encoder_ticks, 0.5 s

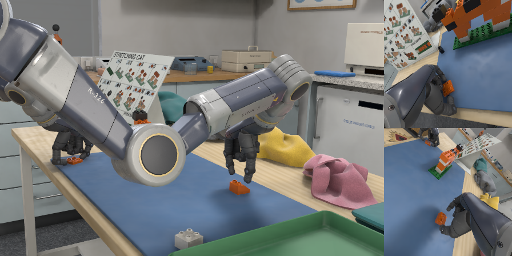R joints 11 53 -16 54 51 -100 -77, 577 -130 52, 0 0 -100, 3 100 0, 25, tips 15 19 125, 15 75 126, 7 43 75, -10 40 66, -21 39 59. L joints 92 51 -133 134 -3 -88 82, 324 232 5, 1 0 -100, -90 -44 -1, 27, tips 16 -18 106, 16 -76 107, 6 -44 74, -10 -40 66, -21 -39 60. Torso joints 536. Base. Camera 44 -829 338, 50 84 -22, 86 -51 2
2176,2652,1864,2667,2625,910,1170,25,15,19,125,15,75,126,7,43,75,-10,40,66,-21,39,59,3095,2626,531,3576,2016,1046,2979,27,16,-18,106,16,-76,107,6,-44,74,-10,-40,66,-21,-39,60,536,0,0,2048

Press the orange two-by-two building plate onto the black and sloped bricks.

2176,2652,1864,2666,2625,910,1170,25,15,19,125,14,75,126,6,43,75,-10,40,66,-21,39,59,3094,2625,533,3574,2018,1046,2978,10,17,-30,106,17,-63,108,6,-44,75,-11,-40,66,-21,-39,59,536,0,0,2048
